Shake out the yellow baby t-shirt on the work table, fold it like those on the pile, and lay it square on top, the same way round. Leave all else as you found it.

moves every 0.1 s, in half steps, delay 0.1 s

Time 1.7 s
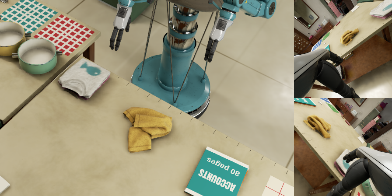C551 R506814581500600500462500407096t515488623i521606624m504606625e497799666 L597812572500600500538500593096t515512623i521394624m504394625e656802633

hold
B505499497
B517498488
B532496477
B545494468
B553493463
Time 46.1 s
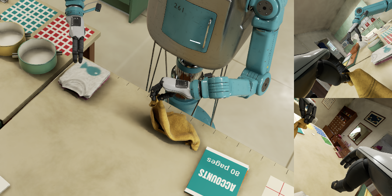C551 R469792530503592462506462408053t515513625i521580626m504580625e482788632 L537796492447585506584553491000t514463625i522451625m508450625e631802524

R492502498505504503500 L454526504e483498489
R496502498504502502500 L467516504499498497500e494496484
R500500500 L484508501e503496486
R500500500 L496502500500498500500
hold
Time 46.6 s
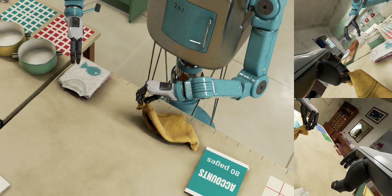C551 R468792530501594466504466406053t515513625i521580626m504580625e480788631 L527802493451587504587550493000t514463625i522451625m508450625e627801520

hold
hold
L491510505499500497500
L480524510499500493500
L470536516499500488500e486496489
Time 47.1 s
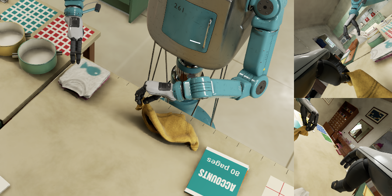C551 R468792530501594466504466406053t515513625i521580626m504580625e480788631 L526804493452587503587549494000t514463625i522451625m508450625e627801520

L464544518498500486500e485492481
L461548517498500486500e483490476
L459546516500500487500e473490478
L461544517498500486500e472488475
L461544517498500486500e472482471
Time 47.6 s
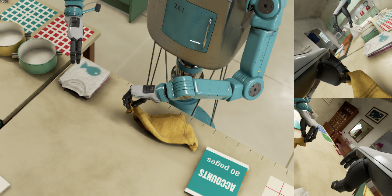C551 R468792530501594466504466406053t515513625i521580626m504580625e480788631 L516816498463593503593537493000t514463625i522451625m508450625e622799516

L464544516498500486500e471478468
L463546517501500485500e465480472
L460546518501500485500e454486489
L457548519498500486500e446492505
L455546518498500486500
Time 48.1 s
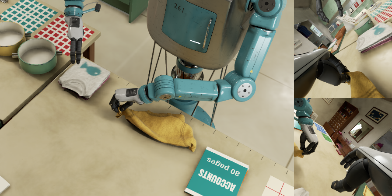C551 R468792530501594466504466406053t515513625i521580626m504580625e480788631 L506828502476597502597524493000t514463625i522451625m508450625e612794510

L459546516498500486500
L468536511498500490500
L479526507499500493500
L489514504
hold
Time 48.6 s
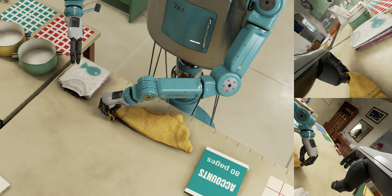C551 R468792530501594466504466406053t515513625i521580626m504580625e480788631 L498838505486599501599514492000t514463625i522451625m508450625e600792513

hold
hold
Lt504470486i497518491m497509495
Lt502489495i499500499m497496499
Lt501513499i500479501m498481500
L498494499t501522500i500475501m498473501
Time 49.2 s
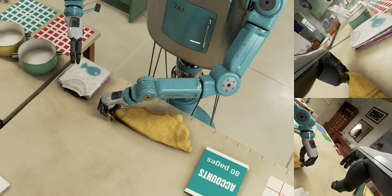C551 R468792530501594466504466406053t515513625i521580626m504580625e480788631 L498838505486599501599514493000t514462624i521450625m506449625e599792513

L504476497499498497500t501525500i499477499m498478500
L510456498499494497500t500513500i499487499m499489500
L515442496500492496500
L519438494500490496500i500498500
L520448492500486496500t500499500
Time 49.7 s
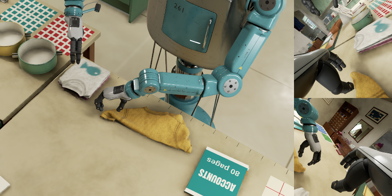C551 R468792530501594466504466406053t515513625i521580626m504580625e480788631 L500829504488599500599512497047t515485624i521422625m504422626e600792512

L523464493502484496500
L532476493502484496500
L538480490502484496500e528502487
L543480490500484496500e534496476
L547482490500484496500e536500480
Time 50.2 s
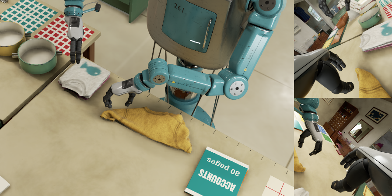C551 R468792530501594466504466406053t515513625i521580626m504580625e480788631 L509820502491600500599509511047t515484624i521422625m504422626e605793510

L553486488502484496500e541502484
L558486486502484496500e546502487
L563486484502484496500e549502490
L566488483502482496500e552504494
L570488483500482496500
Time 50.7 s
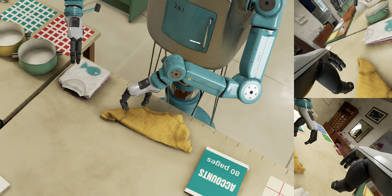C551 R468792530501594466504466406053t515513625i521580626m504580625e480788631 L524816499494600499596506526047t515484624i521422625m504422626e617793506

L574490480500484496500
L579490478502484496500
L584490474502484496500
L586494475502484496500
L587498476502484496500
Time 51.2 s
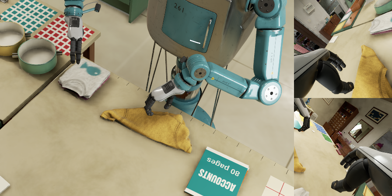C551 R468792530501594466504466406053t515513625i521580626m504580625e480788631 L545813493497600499591503541047t515484624i521422625m504422626e634793505

L594498472500482496500
L594496470500484496500
L578498476502488496500
L554500484502490496500
L528500493
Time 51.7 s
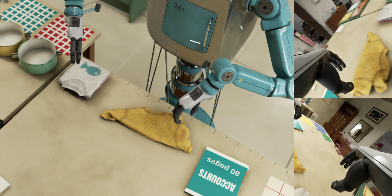C551 R468792530501594466504466406053t515513625i521580626m504580625e480788631 L566812487499600500585501552047t515484624i521422625m504422626e656787507

hold
hold
hold
R517510493504500500500t500506500i500495500m500495500 L501502503500496500500t500499500m500501499
R535520483507500499500 L503504504500492500500t501493499i500505499m500503499
R551532478511500501500t500506500i500495500m500495500 L505508504500488500500t500498500i500502500m500502500
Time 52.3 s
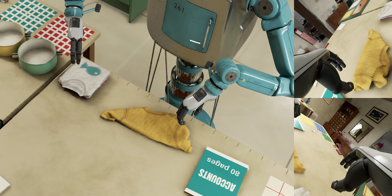C551 R469793530501594467504467406050t515514625i521579626m504579626e481788630 L569812486500600500584500555046t515484624i521422625m504423625e659786508

R561542476513500502500t500504499i500497499m500498499 L505510504500486500500t500495500i500504500m500502500
R564546473513500500500t501513497i500491498m500496499e528528465 L506514505500486500500t501487498i500508499m500505499
R562546472513500500500t500502500i500497500m500499500e533528460 L505518507500486500500t500498500i500502500m500501500
R560550472513500500500t500507499i500495500m500497500 L505522504500486500500t499505501i500497501m500499501
R560552472513500500500t499494501i500503501m500500501 L505522504500484500500
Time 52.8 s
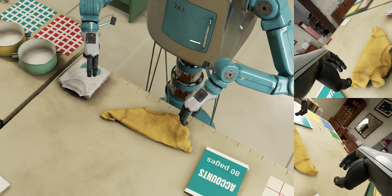C551 R483802524501597476504476403031t516526623i521570624m504573625e486794622 L571815487500600500577500563030t516473623i521430624m504427624e659789512

R560552473513500500500 L505522507500484500500
R559552475514500503500m500501500 L507524508498486499500t500502500
R556554476513500502500 L505526507498484499500
R553558477513500500500i500501500 L505528507500482500500
R550564480513500500500 L506534505500480500500
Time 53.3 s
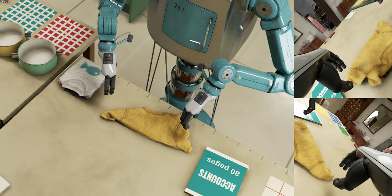C551 R500818517500599490504490401037t515521624i521572626m504573625e495799612 L572822489500600500566500575041t515481624i521425626m504425626e659792518

R545564482511500501500 L506536505500480500500
R535552488509500500500 L506532505500484500500
R523536493506500501500 L503522504500488500500
R511518496 L501512503
hold
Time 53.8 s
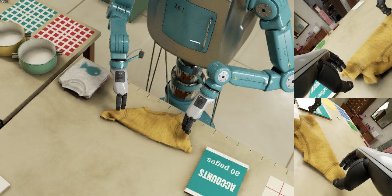C551 R510832514500600500504500400038t515520624i521573626m504573625e503802607 L574830491500600500554500584041t515481624i521425626m504425626e658795525

R500502500 L500500500
hold
hold
R499506502 L500508500
R499512502 L498518499
R497520501 L498526499
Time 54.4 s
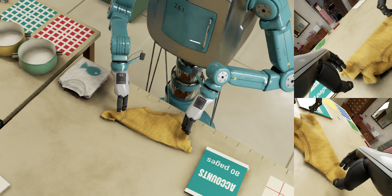C551 R510833514500600500504500400038t515520624i521573626m504573625e503802607 L574831491500600500553500585041t515481624i521425626m504425626e658795526

R496524500 L498530499
R497526501 L497530501
R500524500 L497528501
R502526501 L499530502
R502526501 L499530502
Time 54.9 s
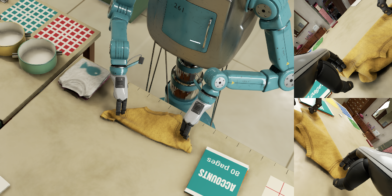C551 R510839514500600500504500400038t515520624i521573626m504573625e504802609 L573838491500600500553500585041t515481624i521425626m504425626e658796528

R499520502 L497524501
R499514502 L498516499
R500508500 L500508500
hold
L500502500
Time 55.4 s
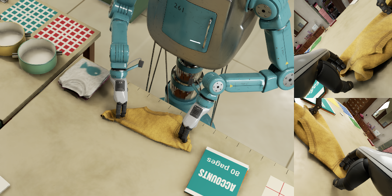C551 R510844514500600499504499400038t515520624i521573625m504573625e504802610 L573843491500600500553500585041t515481624i521425626m504426625e657797529

hold
Rt500503500i500498500m500498500 Lt500497500i500504499m500503499
Rt500505500i500495500m500496500 L500504500t500495500i500506500m500505500
R499502502503500499500t500505500m500496500 Lm500505500
Rt500504500i500495500m500496500 Lt500496500i500505500m500504500
Rt500504500i500495500m500496500 L501504503t500496500i500506500m500505500
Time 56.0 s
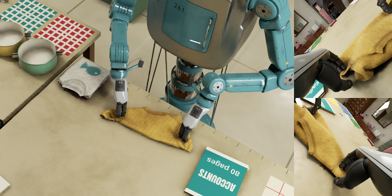C551 R510844514500600500504500400029t515525624i521569625m504569625e504802610 L573844491500600500553500585032t515477624i521430626m504430625e657797529

Rt500504500i500495500m500496500 Lt500496500i500506500
Rt500504500i500495500m500496500 Lt500496500i500506500m500504500
Rt500504500i500494500m500496500 Lt500496500i500507499m500504500
Rt500504500i500494500m500496500 Lt500496500i500507499m500504500
Rt500504500i500494500m500496500 Lt500496500i500506500m500504501
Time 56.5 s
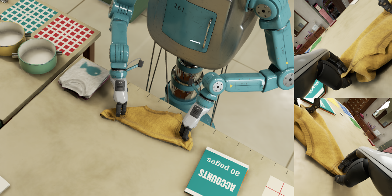C551 R510843514500600500504500400017t515531624i521562626m504563625e504802609 L573844491500600500553500585019t515471624i521439625m504437625e657797529

Rt500504500i500494499m500496500 Lt500496500i500504500m500504500
Rt500504500i500493499m500495500 Lt500496500i500505500m500504500
Rt500504500i500494500m500495500 Lt500496500i500506500m500505500
Rt500505500i500495500m500495500 Lt500495500i500506500
Rt500505500i500494499m500495500 Lt500495500i500506499m500504500
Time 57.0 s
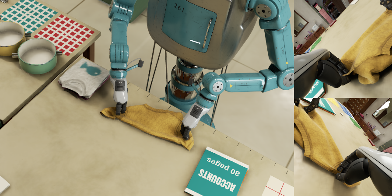C551 R510843514500600500504500400004t515537624i521554626m504556625e504802609 L573844491500600500553500585005t515465624i521446626m504444625e657797529

Rt500505500i500493498m500495500 Lt500495500i500507498m500504500
Rt500506500i500495499m500495500 Lt500495500m500504501
Ri499499500m500495500 Lt500494499i500503499m500504500
Rt500507498i499496499m500499499 Lt500497499i500501500m500505500
Rt501512496i499492497m500497498 Lt500495498i500502499m500501499
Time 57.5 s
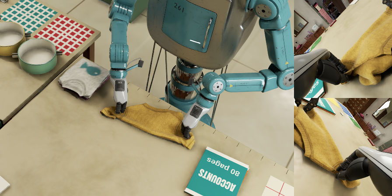C551 R510843514500600500504500400000t515538626i522552626m504550626e504802609 L573844491500600500553500585000t515463625i521449626m504449625e657797529

Rt501515495i499490496m500496497 Lt500491497i499505498m500501499
Lt501486496i499508497m500502499
Rt501515495 L500502500t501486496m500503499
R498490499500502500500t502524491i497484494m501493497 L499490497500500500500t502478491i498514494m501506497
R498472499497504501500t504534484i496477489m502490495 L497474496497502501500t503468485i497521490m501509495
R498450499496508500500t505536482i498475488m502489494 L495452493496504503500t504465483i498523489m501510495e502494481
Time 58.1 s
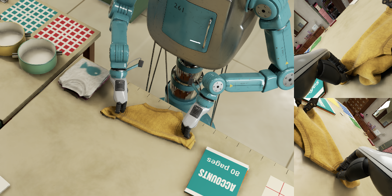C551 R510843514500600500504500400000t514539625i520552626m503550625e504802609 L573843491500600500553500585000t515462625i521449626m504450625e657797529

R500436500494510499500 L490436493496504505500e499494475
R500430496493510501500 L487428489494504504500
R496428494493510501500 L487428485494504504500i497523488m499510494
R495428493493508501500 L488430483494506504500
R496430494493508501500 L487432485496506505500
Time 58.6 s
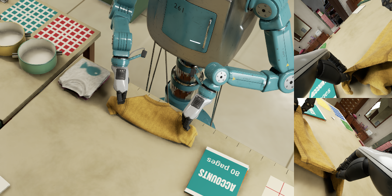C551 R509827513500600494496494400000t516540625i522550626m508550626e505803608 L570827488497600495556506582000t516461625i521449626m505451625e656796524

R497432492493508501500 L488432483495506506500t504465483
R495432493493506501500 L487430480493506505500
R493432492493506501500e483492472 L486430478493506505500
R491430491492508503500e470486470 L486432478495506506500
R492430489492508503500e475484465 L485432480496506505500
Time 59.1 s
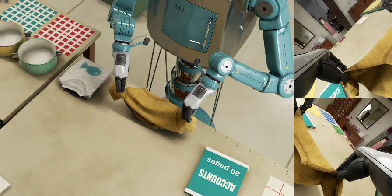C551 R508808511498599487489487401000t516540625i522550626m508550626e503801602 L567809483491599490560513579000t516460625i522448626m503453623e652794515

R492430489493506501500e485486462 L483430481494506504500
R490432488491506500500e487486458 L483428481493506505500
R486434487491508500500e468478460 L483428476493506505500
R483434485493508501500e462472459 L483430476495506506500
R483432485492506503500e473472456 L483432476495506506500
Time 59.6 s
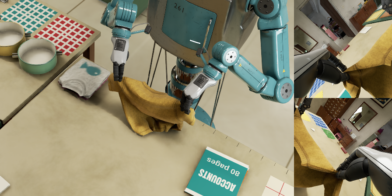C551 R506792508496598481484480403000t516540625i522550626m508550626e497797592 L563792478487598486564520575000t516460625i522448626m503453623e644791505

R483434485492506503500e482474455 L481436475493506505500i496524488
R484436483493508501500e468466460 L479436474493506505500
R482436482491508500500e465460463 L478436472495506506500
R483438485491508500500e474464463 L481438471495506506500
R481436484492508503500e482466460 L481436471493506505500
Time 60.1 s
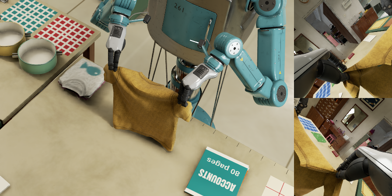C551 R501773503493596473477473407000t516540625i522550626m508550626e489788581 L557772470480596481567528569000t516460625i522448626m503453623e634784494

R479436479492506503500e471454464 L477436469493506505500
R479446479493506501500e468456474 L478448472496506505500
R483462485496504500500e480470481 L484464479496504505500
R493478492497502501500 L492478489
hold
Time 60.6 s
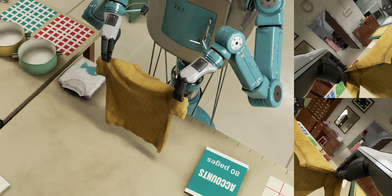C551 R495758498490594468472467410000t516540626i522550626m508550625e483778572 L551758463475594477569533564000t516460625i522448626m503453623e627777487

hold
hold
hold
hold
hold
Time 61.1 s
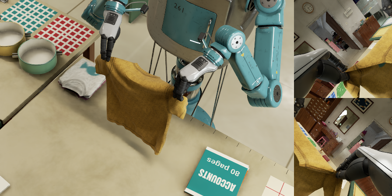C551 R495757498490594468472466410000t516540626i522550626m508550625e482778572 L551757463475594477569534564000t516460625i522448626m503453623e626776486

hold
hold
hold
hold
hold
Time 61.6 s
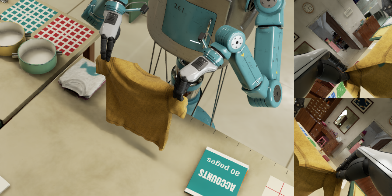C551 R495757498490594468472466410000t516540626i522550626m508550625e482778572 L551757463475594477569534564000t516460625i522448626m503453623e626776487

hold
hold
hold
hold
hold
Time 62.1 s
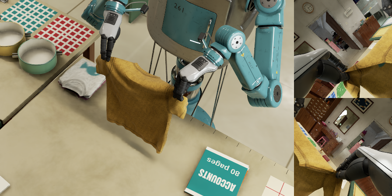C551 R495757498490594468472466410000t516540626i522550626m508550625e482778572 L551757463475594477569534564000t516460625i522448626m503453623e626776487

hold
hold
R494410488 L494416495
R494334481 L488344492
R498366486 L492372494
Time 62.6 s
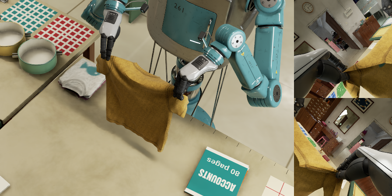C551 R495756498490594468472467410000t516540626i522550626m508550625e482773567 L551756463475594477569534564000t516460625i522448626m503453623e623772484

R503468499e491468487 L501468503e496466485
R506584516498502499500e478558558 L515584514e598528503
R510662529e487618609 L527664527e659566530
R512634526500500500500 L525638526e618558537
R507546512 L509548513e540520517
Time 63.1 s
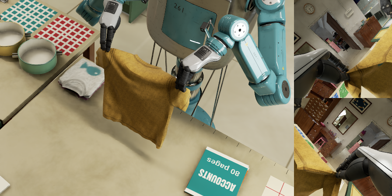C551 R495751498490594467471466411000t516540625i522550626m508549625e479772569 L552752464475594476569534564000t516460625i522448626m503453623e632766480

R492432485 L486430491
R483346463 L470344479
R487356467 L475356483
R496434489 L489434495
R501548507e480528537 L506550501e544518506
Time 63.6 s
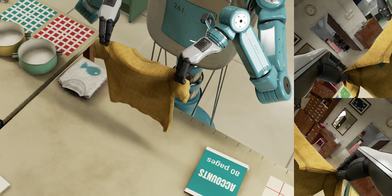C551 R494735494490594468472466410000t516540625i522550626m508549625e478759560 L549736463475594477569534564000t516460625i522448626m503453623e624754475

R502642519e478596591 L516646503e601576534
R502640519 L517644506
R504566511 L510570507500502500500
hold
R500502500
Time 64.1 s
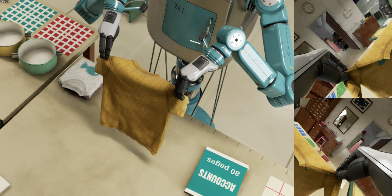C551 R495755497490594467472466410000t516540625i522550626m508549625e476773573 L552757464475594477569535564000t516460625i522448626m503453623e638765480

hold
hold
hold
hold
hold
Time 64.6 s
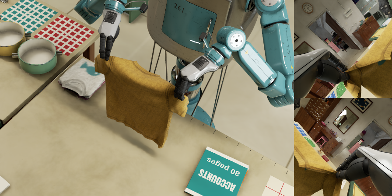C551 R495756498490594467472466410000t516540625i522550626m508549625e476773573 L552757464475594477569534564000t516460625i522448626m503453623e638765480

hold
hold
hold
hold
hold
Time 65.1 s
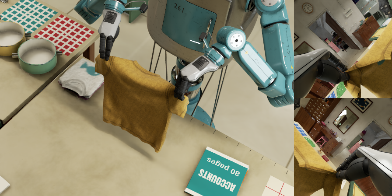C551 R495756497490594467472466410000t516540625i522550626m508549625e476773573 L552757463475594477569534564000t516460625i522448626m503453623e638765480

hold
hold
hold
hold
hold
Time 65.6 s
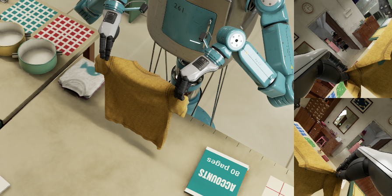C551 R495756497490594467472466410000t516540625i522550626m508549625e476773573 L552757463475594477569534564000t516460625i522448626m503453623e638765480

hold
hold
hold
hold
hold
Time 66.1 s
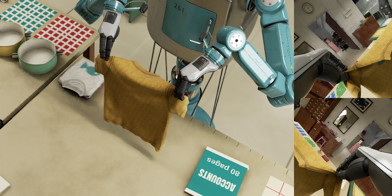C551 R495756497490594467472466410000t516540625i522550626m508549625e476773573 L552757463475594477569534564000t516460625i522448626m503453623e638765480

R491504482 L487500480
R483508463 L474500461
R473508447 L464504445
R468506442 L461506439
R465504443 L463504440
